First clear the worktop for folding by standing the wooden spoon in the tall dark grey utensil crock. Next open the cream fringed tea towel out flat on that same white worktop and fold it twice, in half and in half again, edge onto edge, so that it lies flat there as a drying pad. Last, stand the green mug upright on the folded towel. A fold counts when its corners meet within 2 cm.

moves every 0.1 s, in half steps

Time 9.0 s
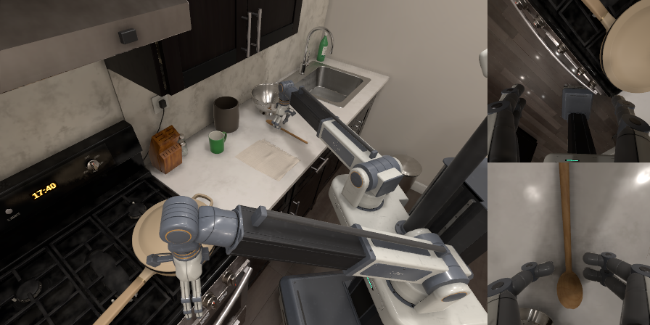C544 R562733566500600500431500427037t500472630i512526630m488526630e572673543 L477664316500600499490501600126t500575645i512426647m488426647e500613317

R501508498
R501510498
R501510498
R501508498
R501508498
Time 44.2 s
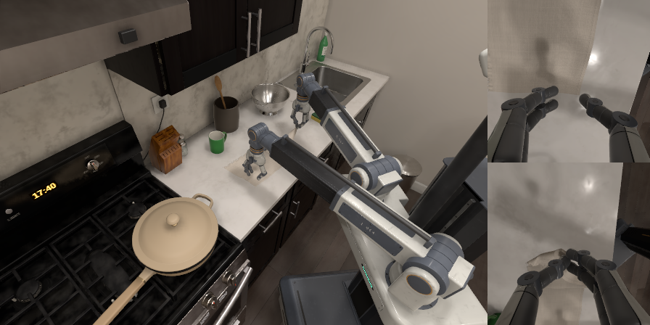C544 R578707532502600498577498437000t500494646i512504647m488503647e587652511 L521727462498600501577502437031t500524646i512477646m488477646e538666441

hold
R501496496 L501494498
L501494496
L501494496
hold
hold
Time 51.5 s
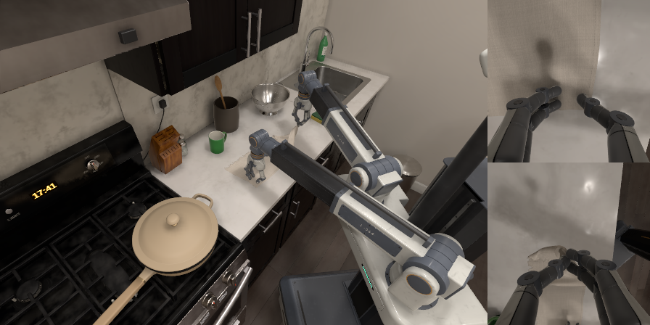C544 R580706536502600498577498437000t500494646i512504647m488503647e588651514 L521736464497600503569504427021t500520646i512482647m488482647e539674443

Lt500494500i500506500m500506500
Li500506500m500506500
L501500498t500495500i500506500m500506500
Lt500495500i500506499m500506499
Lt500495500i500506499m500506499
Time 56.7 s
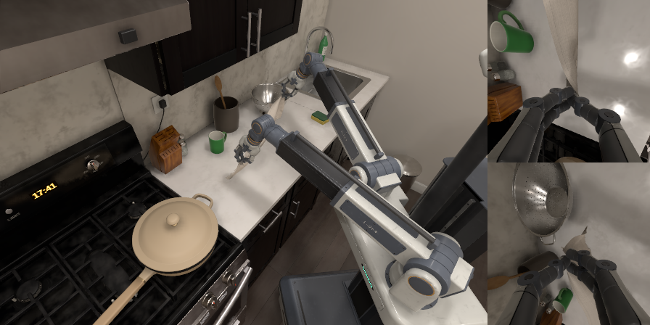C544 R561681564462587531568549445000t500494646i512504647m488503647e592636523 L505702461469592525571539442000t500506646i512500646m488496647e541650427

R525546484 L520522480
R538564474498500499500 L527530475498500499500
R547568468 L527534475498500496500
R556558460495500496500 L527540475496500495500
R567546453495500494500 L526544472495500494500
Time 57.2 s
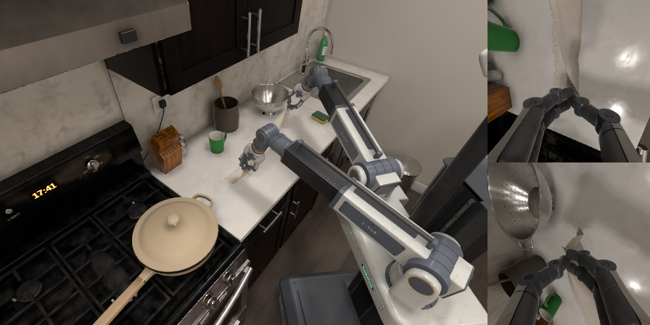C544 R571696558463588529568547444000t500494646i512504647m488503647e600648517 L511710456471593523572537441000t500506646i512500646m488496647e546657423

R568544451493500489500 L526546472495500494500
R564552453491500488500 L526550477493500492500
R555562459490500487500 L524550478492500491500
R548572464488500486500 L523548480491500488500
R543574465487500485500 L524546478491500488500
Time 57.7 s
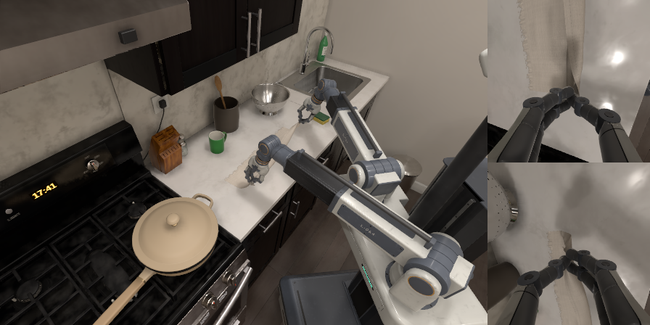C544 R586712547472593522572536441000t500494646i512504647m488503647e608659509 L518724450478596517574528439000t500506646i512500646m488496647e548666420

R543574465487500485500 L523544480490500487500
R543572465485500483500 L522536482488500486500
R540568468485500481500 L517526485487500485500
R535552471481500475500 L515520487487500485500
R527538475480500474500 L513516487489500484500
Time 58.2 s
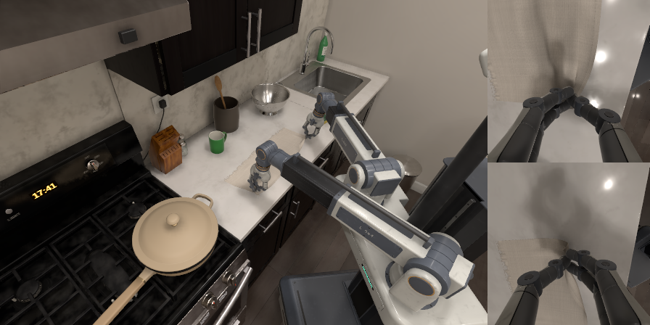C544 R597730539488599509577515438000t500494646i512504647m488503647e609671509 L523733446491599507577512437000t500506646i512500646m488496647e546672422

R519526482482500478500 L511514489490500487500
R514518485485500483500 L509512492491500488500
R509508492491500488500 L506506495495500494500
hold
hold
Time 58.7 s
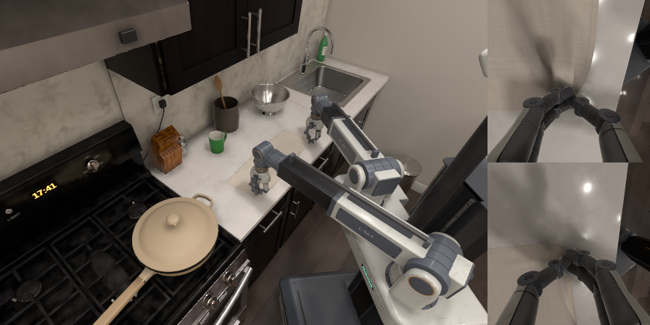C544 R600735536502600499578498437000t500494646i512504647m488503647e605674512 L525736444498600501578502437000t500506646i512500646m488496647e543674424

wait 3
R501498496 Lt500494497i500503499
R504498495t500499499i500501499m500502499 L504498495t500501498i500495500m500499498
R505498494t500487500i500514500m500515500 L505498494t500513500i500482501m500486500
R508498493t500478500i500523500m500523500 L508498493t500522500i500476501m500477500
R509498492t500479500i500522500m500522500 L508498493t500521501i500476501m500477500
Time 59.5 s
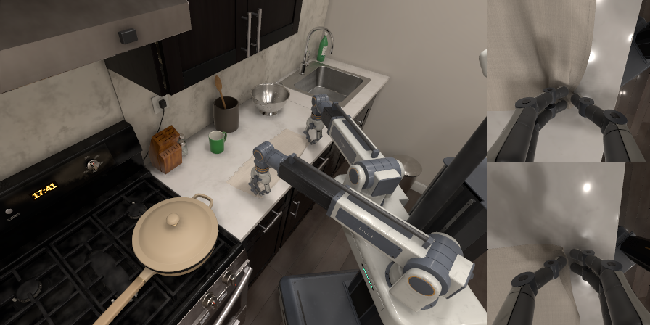C544 R601735535502600499577498437012t500485646i512514647m488513647e606674512 L526736443498600501578502437012t500516645i512487646m488487647e544674424

R509496492t500484499 L509498492m500485500
R506498492t500489499 L508498493
R506498492 L508498493
R508498493t500500501 L506498492
R508498493t500503501 L507498491
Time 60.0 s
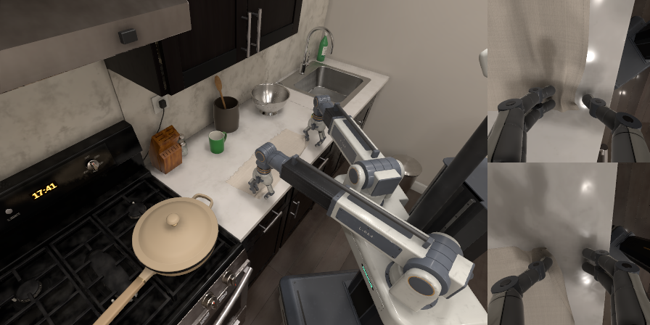C544 R603735534502600499577498437043t500467645i512528647m488528647e608674510 L528736442498600501578502437040t500529646i512472647m488472647e546674422

R506498492 L509500492
R507498491t500503500 L508500493
R509500492 L506500495
Rt500502500 L504500495
hold
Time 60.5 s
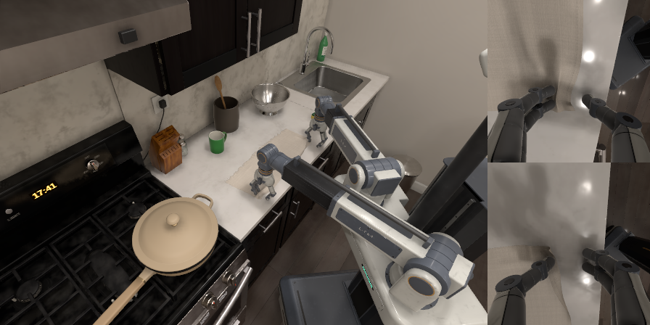C544 R605735533501600499578498437040t500471646i512528647m488528647e609674509 L529736441498600501578502437039t500528645i512472647m488472647e547675421

hold
hold
R498484499t500505500i500495500m500496500 L497476500t500498500i500503500m500503500
R497470500t500506500i500494500m500495500 L488452506t500493499i500506499m500506499
R497462500m500495500 L462452526t500483494i500513496m500514496
R497464500t500504499i500497499 L439470543t500474489i500520493m500520493
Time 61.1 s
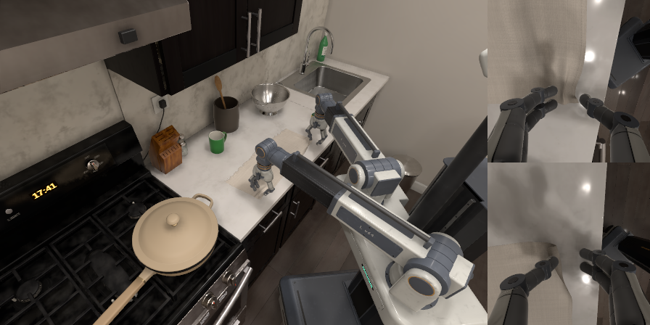C544 R604731533502600499577498437029t500477646i512523647m488524647e609671509 L526730443498600501578502437027t500522644i512477646m488478646e544669423

R496466502t500512496i500491497m500491497 L435484545t500504501i500498501m500497501
R495468504t500504499i500496499m500497499 L449490534m500491503
R497480500t500509497i500492498m500493498 L472494516
Rt500494502i500503501m500503501
R501496498
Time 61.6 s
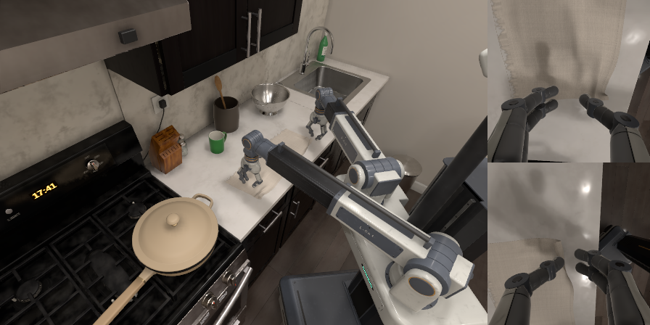C544 R603725534502600499577498437014t500485643i512516645m488517645e608666510 L515728451499600501578502437032t500525645i512476647m488476646e533667431

Ri500505502m500504502
hold
hold
R482500514t500491500i500509500m500508500
R464500530t500485500i500514500m500514500
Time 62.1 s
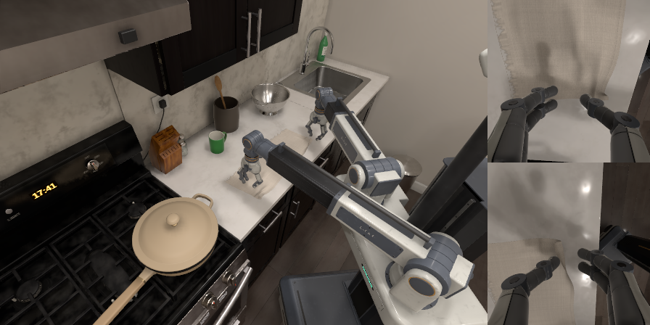C544 R602725535502600499577498437028t500477645i512522647m488522647e607666511 L515728451498600501578502437033t500525645i512476647m488475646e534667431

R446502547t500487500 L500498500
R438502553
R441500550500500500500
R453500542
R473498522
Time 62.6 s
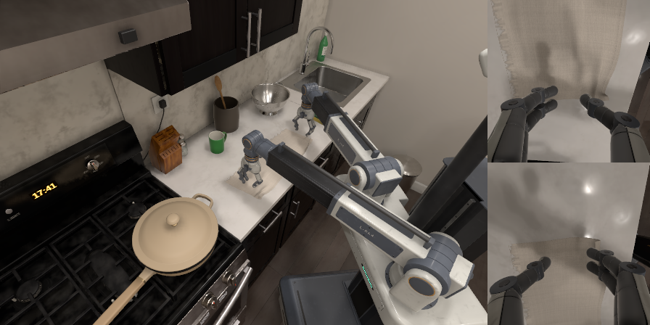C544 R588726547502600498577497437053t500464645i512535647m488535647e594667524 L515728451498600501578502437033t500525645i512476647m488475646e534667431

R491498505
hold
hold
R501516498
R502536497
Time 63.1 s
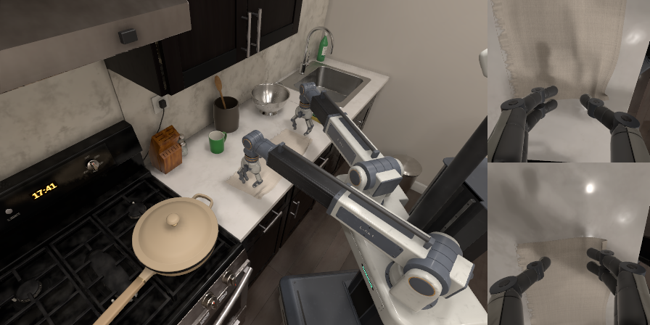C544 R586727548502600498577498437053t500464645i512535647m488535647e593668525 L515728451498600501578502437033t500525645i512476647m488475646e534667431

R502544497
R502536497
R502520497
hold
R501498498
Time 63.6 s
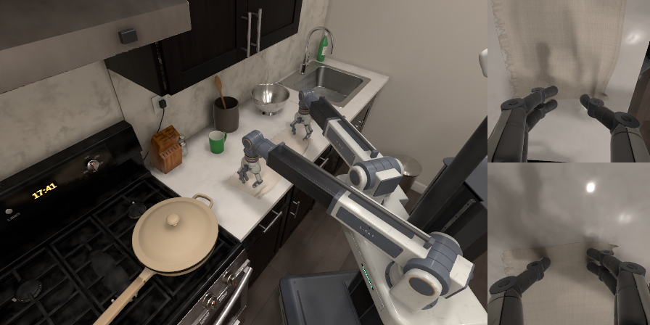C544 R587735548502600498577498437053t500464645i512535647m488535647e594674525 L515728451498600501578502437033t500525645i512476647m488475646e534667431

hold
Rt500495500i500504500m500504500
R502498497t500485500i500513500m500512500
R504500495t500474499i500521500m500520500
R506498495t500465497i500526500m500526500
R506498495t500468495i500522499m500523499
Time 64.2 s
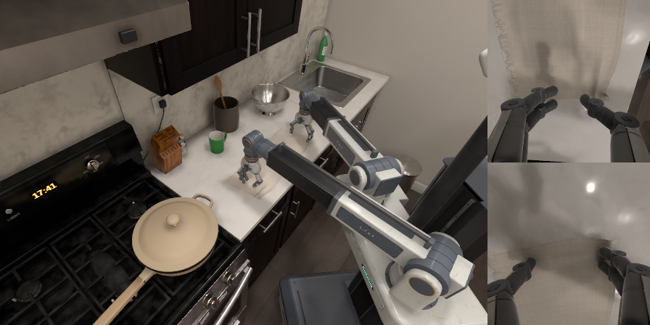C544 R588735547502600499577498437105t500435645i512558647m488558648e594675524 L515728451498600501578502437033t500525645i512476647m488475646e534667431

R506498495t500476495i500514499
R506498492t500495500
R506498492t500506503m500502500
R505498494t500511504
R506500495
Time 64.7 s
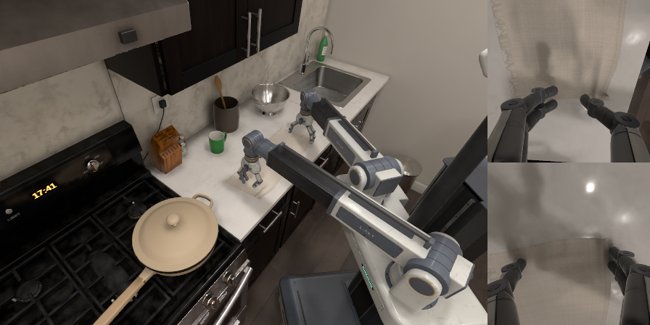C544 R589736546502600499577498437122t500427644i512567647m488568647e595675523 L515728451498600501578502437033t500525645i512476647m488475646e534667431

R506500495t500506502
R508500493
R508500493t500505502
R508500493t500506502
R505500494
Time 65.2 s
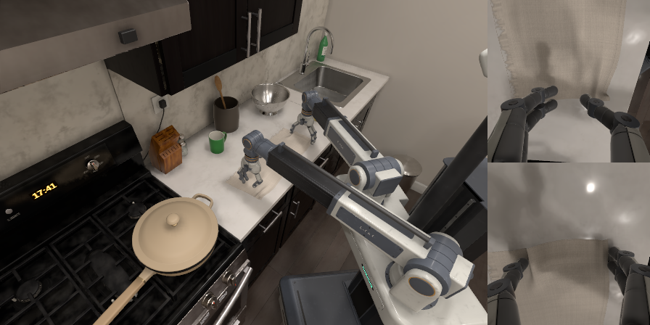C544 R590735545501600499577499437120t500430645i512567647m488568647e597675522 L515728451498600501578502437033t500525645i512476647m488475646e534667431

R506500492
R508500493t500505501
R508498493t500505501
R508498493
R506500492
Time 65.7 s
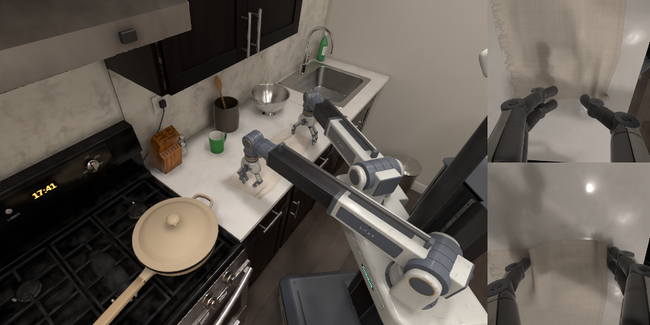C544 R592735544501600499577499437117t500433646i512567647m488568647e598675520 L515728451498600501578502437033t500525645i512476647m488475646e534667431

R506500492
R505500494
R506498495t500502501
R508500493
R506500492t500501501
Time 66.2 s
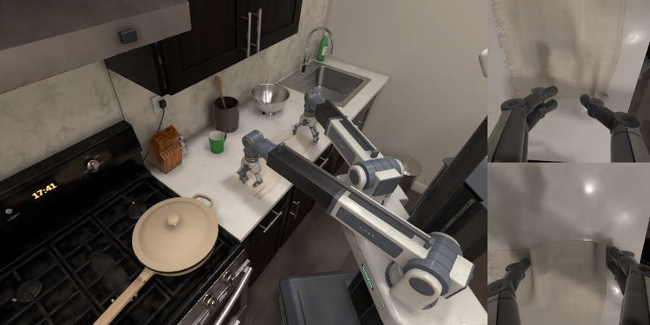C544 R593735543501600499577498437118t500432646i512567647m488568647e599674519 L515728451498600501578502437033t500525645i512476647m488475646e534667431

hold
hold
hold
R502482497t500509500i500491500m500492500 L497498500
R501466498t500512500i500488500m500488500 L492498504
R491458508t500510499i500488500m500489500 L489498504
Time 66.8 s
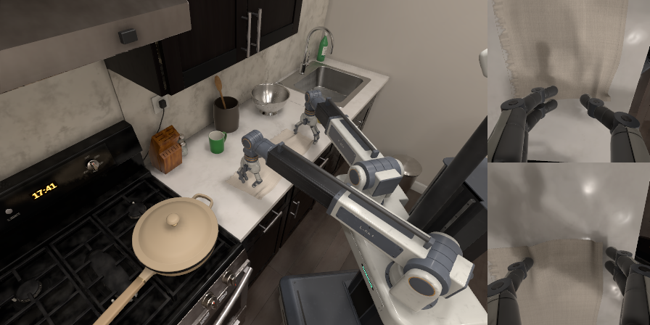C544 R593732543502600499577498437104t500439646i512560647m488561647e599672519 L514728451498600501578502437033t500525645i512476647m488475646e533667432

R481462518t500506499i500488500m500489500 L489500504
R474474523t500504500i500488500m500488500 L491500505
R478484521t500504500i500488500m500488500 L491500505
R487492513t500506500i500488500m500489500
Rt500508500i500488500m500488500 L498498499
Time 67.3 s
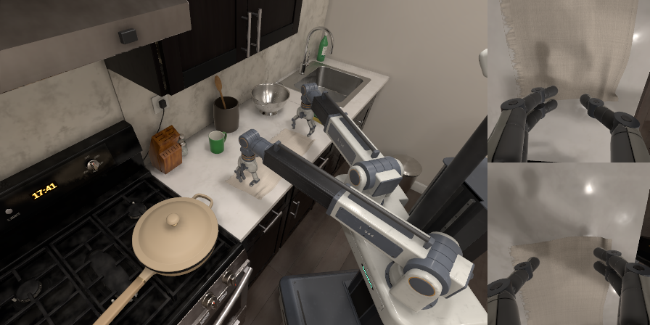C544 R588727548502600498577497437079t500448646i512543647m488545647e595668524 L512728453498600501578502437033t500525645i512476647m488475646e530668434

Rt500509500i500488500m500488500
Rt500509500i500488500m500488500
Rt500509500i500489500m500488500
Rt500509500i500495500m500495500
Rt500512500i500495500m500495500
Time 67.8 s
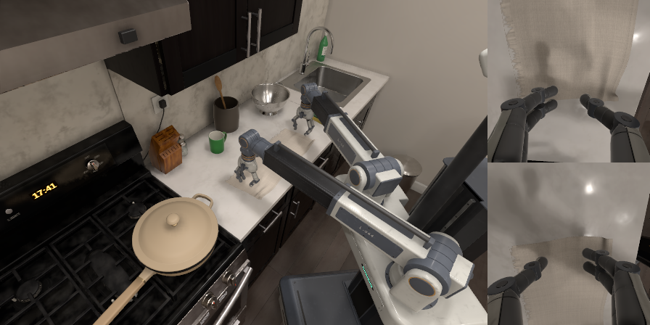C544 R588727548502600498577498437050t500461646i512527647m488529647e595668524 L512728453498600501578502437033t500525645i512476647m488475646e530668433

Rt500512500m500496500
Rt500502499m500497499
Rt500512497i500489497m500488497
R500504500t500503500i500498500m500498500 L501504498
R495520506t500514497i500492498m500492498 L501518498
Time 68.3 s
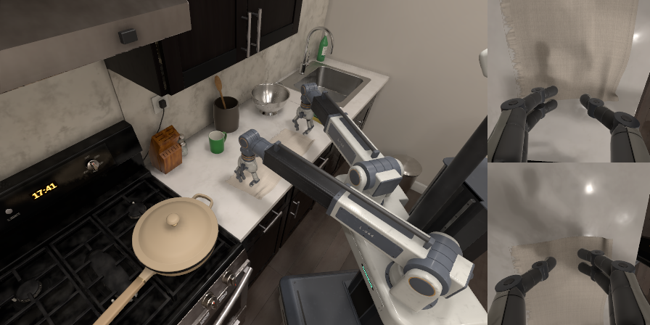C544 R588727548502600498577498437028t500475644i512520645m488520645e595668525 L512729453498600501578502437033t500525645i512476647m488475646e530668434

R491534511t500498501i500504501m500504501 L500532500
R490538513t500498501i500505501m500504501 L498536499
R493530509 L498528499
R498514503 L501514498
R500502500
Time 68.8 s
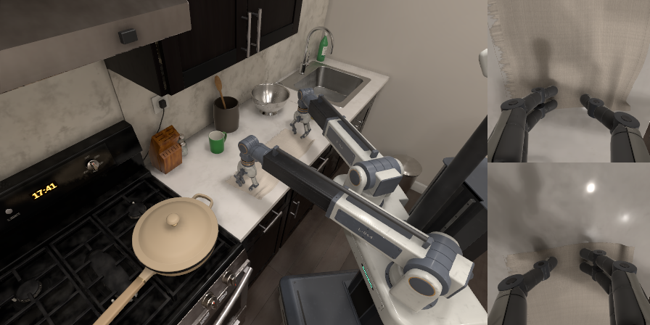C544 R586735550502600498577497437032t500474645i512524647m488524647e593674527 L511736453498600501578502437033t500525645i512476647m488475646e530674434

L501498498
hold
Lt500501501
L501500498
R501500498
L501502498
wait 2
Rt500504500i500495500m500495500 Lt500495500i500505500m500505500
hold
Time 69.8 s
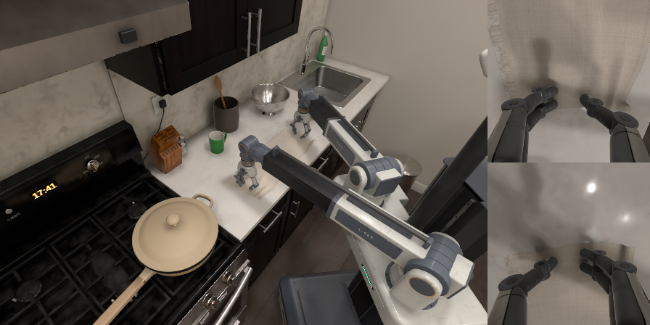C544 R586735551501600499577498437030t500476645i512523647m488523647e593675527 L512736453499600501578502437029t500524645i512478647m488477647e530675434

Rt500504500i500495500m500495500 Lt500495500i500505500m500505500
R500500497t500504500i500495500m500495500 Lt500495500i500505500m500505500
Rt500504500i500495500m500495500 Lt500496500i500505500m500505500
Ri500495500m500495500 Lt500496500i500505500m500505500
R502500497t500504501i500495500m500495500 Lt500496500i500505500m500505500
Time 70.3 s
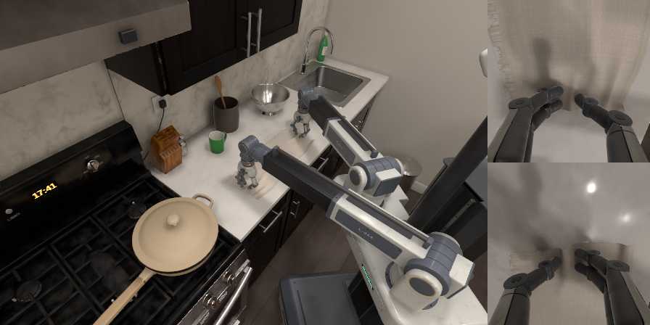C544 R586735551502600499577498437017t500482645i512516647m488515647e593675527 L512736453499600501578502437015t500517645i512485647m488484647e530675434

Ri500495500m500495500 Lt500496500i500505500m500505500
Rt500504501i500495500m500495500 L500502497t500496500i500505500m500505500
R501502498t500504500i500495500m500495500 Lt500496501i500505500m500505500
Rt500505500i500495500m500495500 Lt500496501i500505500m500505500
Rt500505500i500495500m500495500 Lt500496500i500505500m500505500
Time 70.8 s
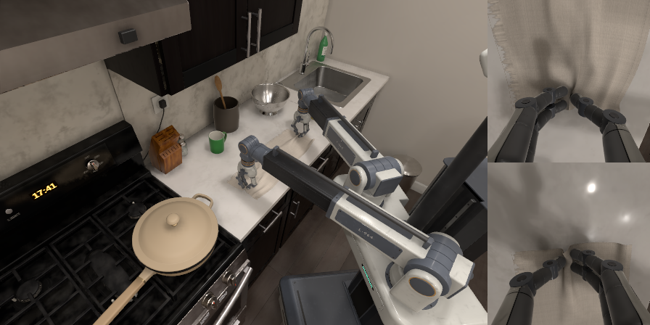C544 R586735551501600499577498437004t500488645i512509647m488509647e593675527 L512736453498600501578502437002t500510645i512491647m488491647e530675434

R501500496i500495500m500494500 Lt500495500i500505500m500505500
Rt500505500i500494500m500494500 Lt500495500i500506500m500505500
Rt500505500i500494500m500493499 Li500506500m500505500
Rt500505500i500494500m500494500 Lt500499500i500506500m500506500
Rt500501499i500498499m500498499 L501504498t500497499i500503499m500504499
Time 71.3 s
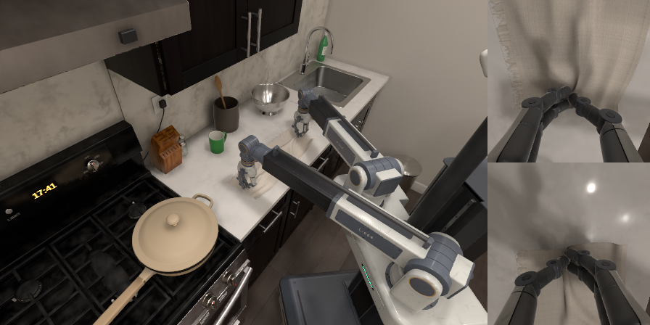C544 R586735550502600499577498437000t500491646i512504648m488504648e593674527 L511736453498600501578502437000t500509646i512496648m488495648e530674434

Rt500505498i500495498m500495498 Lt500492497i500506497m500506497
Rt500509496i500492496m500492496 L501504498t500490496i500507496m500507496
R500500500 L501502498
hold
hold
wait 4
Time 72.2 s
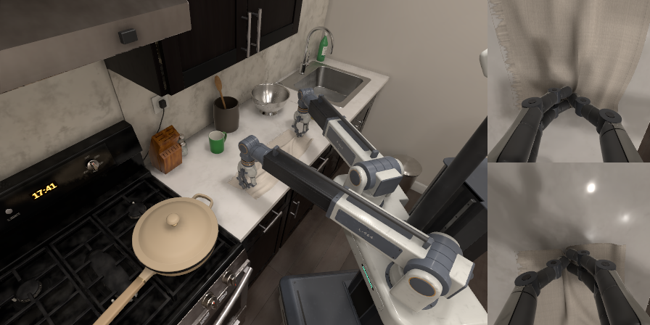C544 R586735551502600498577498437000t500492646i512503647m488504647e593674528 L512736453498600501578502437000t500507646i512497647m488495647e530674434

R500480497503500502500 L498482499502500501500
R498460499505500506500 L498460499504500505500
R497436500508500509500 L496436502508500509500
R495424504510500513500 L494424505510500513500
R487426510515500519500 L483428512515500519500
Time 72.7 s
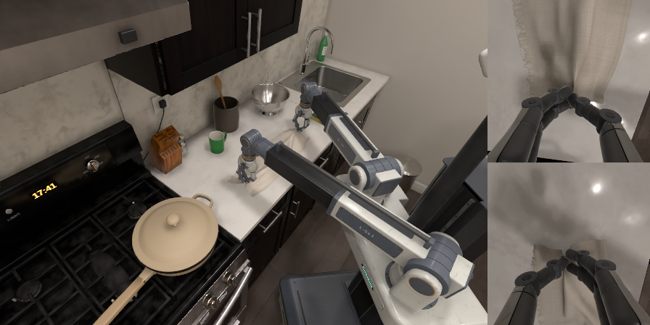C544 R585724551496600504577506437000t500492646i512503647m488503647e595665525 L510725454493600506577509437000t500507646i512497647m488495647e532665432

R481438515520500523500 L474440520519500525500
R475452519523500526500 L469452524522500527500
R474460520522500527500 L466460527522500527500
R474464520522500527500 L468462526522500527500
R477464520520500526500 L469464524522500524500
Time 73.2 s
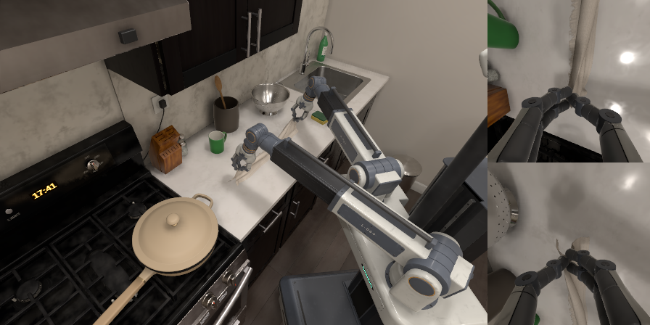C544 R578712557474594521573534441000t500492646i512503647m488503647e601658519 L502713461471593523572537441000t500507646i512497647m488495647e537659428

R481470515518500522500 L473470519518500522500
R486478512515500517500 L479478514513500515500
R492488504 L491488508507500511500
hold
hold
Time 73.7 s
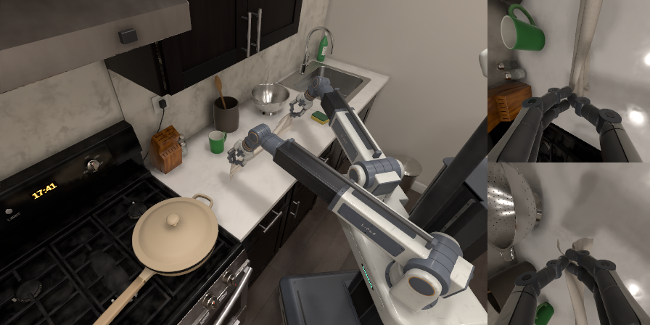C544 R575707560463588530568548445000t500492646i512503647m488503647e603658517 L497708465460586532566551446000t500507646i512497647m488495647e539658427

R501498498
hold
hold
hold
hold
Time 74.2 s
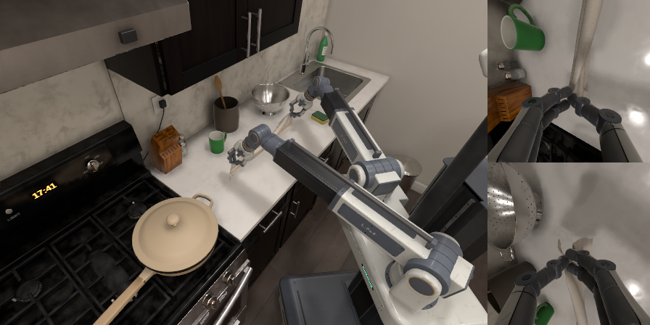C544 R575708560463588530568548445000t500492646i512503647m488503647e603658517 L497708465460586532566551446000t500507646i512497647m488495647e539658427

hold
hold
hold
hold
hold
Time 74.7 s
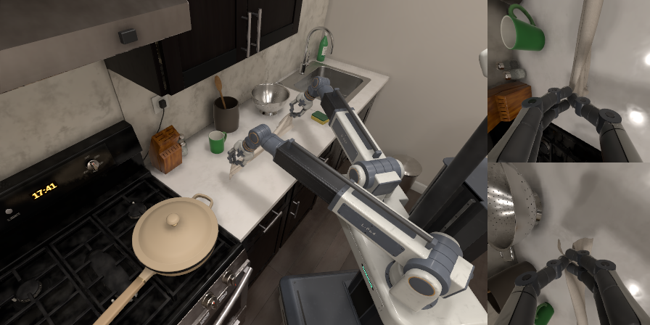C544 R575708560463588530568548445000t500492646i512503647m488503647e603658517 L497708465460586532566551446000t500507646i512497647m488495647e539658427

hold
hold
hold
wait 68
R495498504507500508500 L489500507506500505500
R487502510513500515500 L480504513510500510500
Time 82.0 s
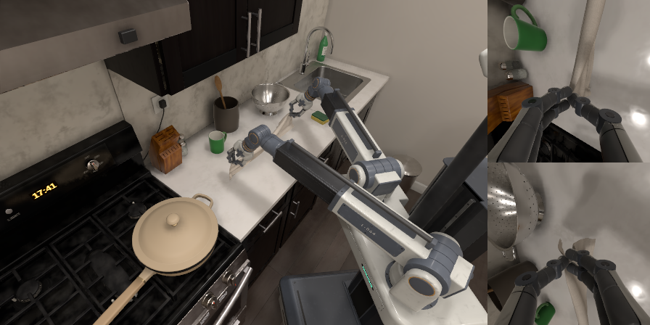C544 R574708560461587532567550445000t500492646i512503647m488503647e604659517 L496709466459585533566553446000t500507646i512497647m488495647e539659427

R481506515518500522500 L485512509510500513500
R481506515520500526500 L498516499510500513500
R497512500519500525500 L517518485508500509500
R520520480517500521500 L531518473505500506500
R543524460 L544518463
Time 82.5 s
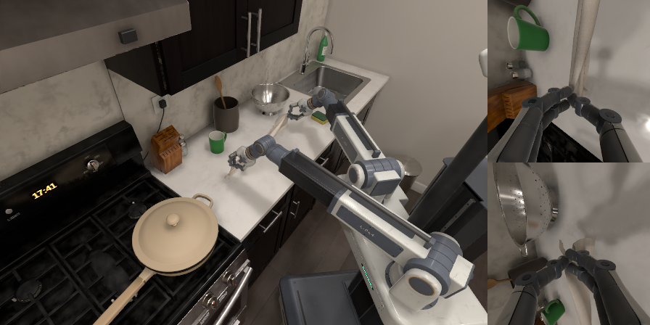C544 R573712561445570545555571455000t500492646i512503647m488503647e610669510 L498713464451578540560563451000t500507646i512497647m488495647e544666422

R558522451 L550520458
R563522448498500496500 L551520456498500499500
R560524448492500491500 L550520458498500496500
R554522453487500485500 L548520461498500496500
R545518461485500481500 L541518466498500496500
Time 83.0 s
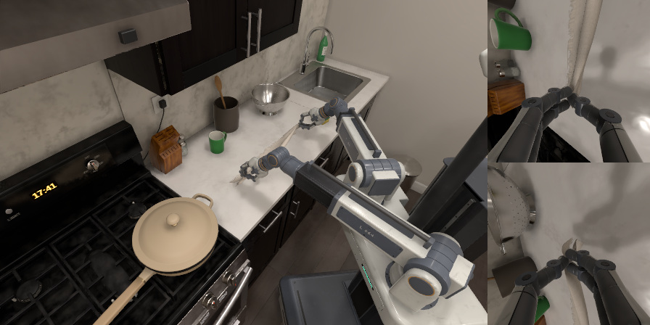C544 R588718549450576541559564452000t500492646i512503647m488503647e621673499 L511719454453579539561561450000t500507646i512497647m488495647e556671412

R527510475490500487500 L524510478497500498500
hold
R501498498498500499500 L501498498
L501498498
hold
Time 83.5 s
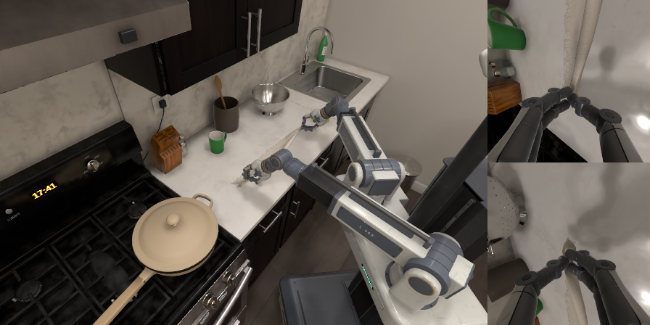C544 R590720547453580538562560450000t500492646i512503647m488503647e621672498 L513720452453580538562560449000t500507646i512497647m488495647e559672410

hold
hold
hold
hold
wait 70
R511490489495500494500 L510490490496500495500
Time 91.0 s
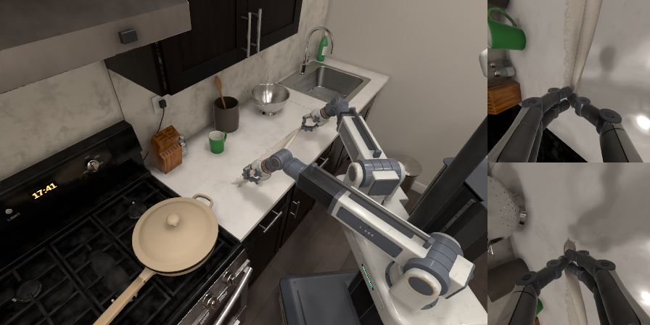C544 R590720547453580538562560450000t500492646i512503647m488503647e621672498 L513720452453580538562560449000t500507646i512497647m488495647e559672410

R520482480488500486500 L520484480491500488500
R530474475483500479500 L531476473488500483500
R533472470478500476500 L536472470485500481500
R539472467476500472500 L539472467482502478500
R541474463476500472500 L541476463482502478500
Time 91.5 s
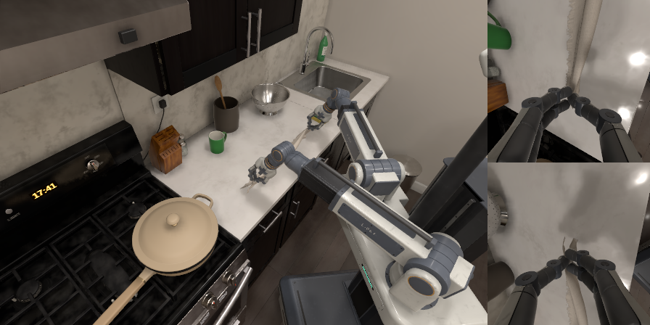C544 R598715540469592525571540442000t500492646i512503647m488503647e620662500 L521715445466590528569544443000t500507646i512497647m488495647e559663410

R546480460476500472500 L546482460480500477500
R551486456476500472500 L551488456480500477500
R553492455476500472500 L554492456481500475500
R553492455476500472500 L554492453481500475500
R554492453476500472500 L554494453480500474500
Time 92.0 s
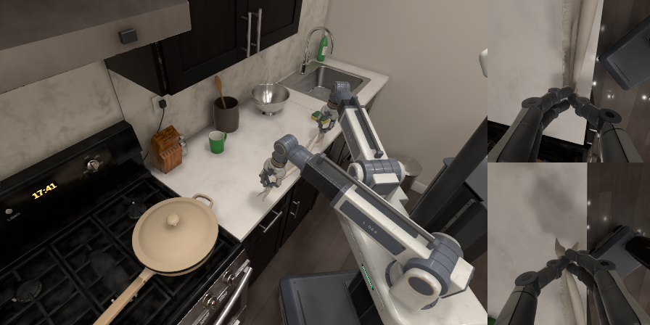C544 R612712529493600506577509437000t500492646i512503647m488503647e619656501 L534713434485598512576519438000t500507646i512497647m488495647e560657408

R554494453475500470500 L553494455478500476500
R553502455475500470500 L551500456480500477500
R549510457476500472500 L551508456480500477500
R542520462476500472500 L545520461483500477500
R534528469478500473500 L534528469483500479500
